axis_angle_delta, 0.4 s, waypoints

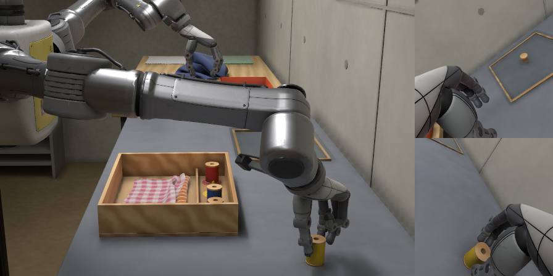R 711 -559 42, 5 5 -100, 70 71 7, 38, tips 14 23 134, 25 78 136, 7 78 135, -11 43 71. L 527 307 184, 0 0 -100, -100 -1 0, 45, tips 14 -20 134, 24 -82 135, 7 -81 135, -11 -81 131. Base. Camera 507 -1429 480, 2 96 -28, 100 -2 0

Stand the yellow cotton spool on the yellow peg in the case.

right position: 0.0 0.0 0.0; rotation: -0.69 -0.69 -0.22 0.2; gripper: 2.5; thumb: 0.1 0.7 0.0; index: 0.0 -0.7 -0.1; middle: 0.0 -0.8 0.0; ring: 0.0 0.0 0.0
left position: 0.0 0.0 0.0; rotation: 0.06 -1.00 0.07 0.9; gripper: 4.5; thumb: 0.0 0.0 0.0; index: 0.1 -0.1 0.0; middle: 0.0 0.0 0.0; ring: 0.0 0.0 0.0
base: 0.1 0.0 0.0
